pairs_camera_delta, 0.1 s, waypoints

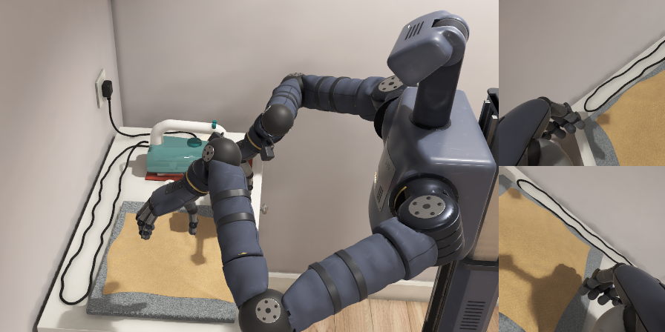R -47 57 1590, -3 81 58, -100 -6 3, 72, tips 15 4 124, 21 89 126, 4 92 125, -12 92 122, -27 94 107. L -160 127 1354, -3 81 58, 100 6 -3, 72, tips 15 -4 124, 21 -89 126, 4 -92 125, -12 -92 122, -28 -94 107. Camera 1889, 3 -82 -58

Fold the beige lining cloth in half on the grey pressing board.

R: position x=+0 y=+3 z=+3 rotation rx=+0.0 ry=+0.4 rz=+0.3 grip=-21 thumb thumb_x=+0 thumb_y=+13 thumb_z=+0 index index_x=+0 index_y=-11 index_z=+0 middle middle_x=+0 middle_y=-12 middle_z=+0 ring ring_x=+0 ring_y=-12 ring_z=+0 little little_x=+0 little_y=-13 little_z=+2 | L: position x=+47 y=+15 z=+7 rotation rx=-0.1 ry=+0.1 rz=-0.2 grip=-21 thumb thumb_x=+0 thumb_y=-13 thumb_z=+0 index index_x=+0 index_y=+11 index_z=+0 middle middle_x=+0 middle_y=+12 middle_z=+0 ring ring_x=+0 ring_y=+12 ring_z=+0 little little_x=+0 little_y=+13 little_z=+2
